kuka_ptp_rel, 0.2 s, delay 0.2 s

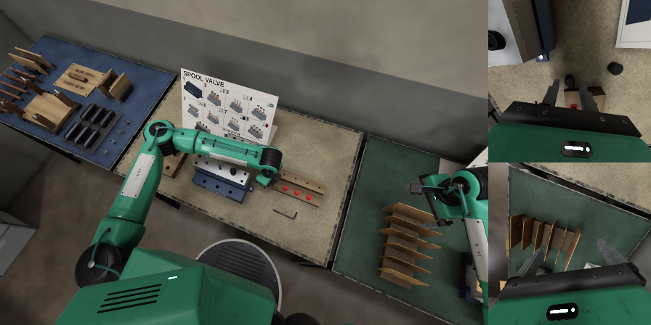R joints 92 79 -76 102 -86 105 91, 501 -518 232, 0 0 -100, 92 39 0, 110. L joints 84 12 -96 98 83 -84 156, 508 -57 43, 0 0 -100, 94 -35 0, 40. Torso joints 595. Base. Camera 209 -113 942, 36 18 -92, 31 -95 -7

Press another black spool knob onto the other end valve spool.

R: GRIP(110.0)
L: PTP_REL {A1 -0.57, A2 -0.09, A3 -0.30, A4 -0.35, A5 -0.57, A6 0.37, A7 -0.14}
